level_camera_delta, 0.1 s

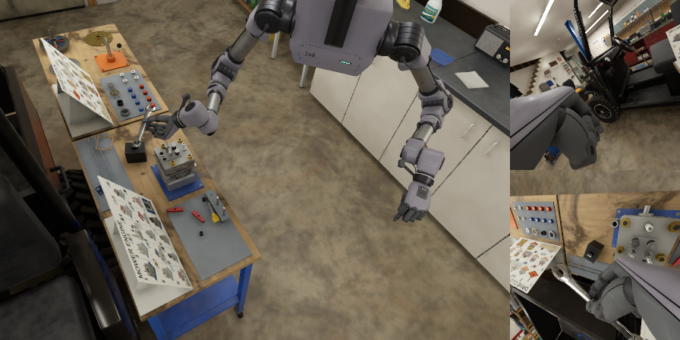R -325 960 953, -100 -1 5, 0 99 13, 0, tips 15 38 124, 21 54 124, 5 52 125, -12 43 55, -28 40 51. L 571 985 602, -22 93 -28, 33 34 88, 0, tips 21 -44 80, 20 -47 125, 5 -44 74, -11 -40 66, -27 -37 60. Base. Camera 1256, 7 78 62, 100 -9 0

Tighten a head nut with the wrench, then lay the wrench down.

R500500501500499500500t501516494i499490496m500490494r500500500l500500500 L500501502500500500500t500499500i500500500m500500500r500500500l500500500 B538539532
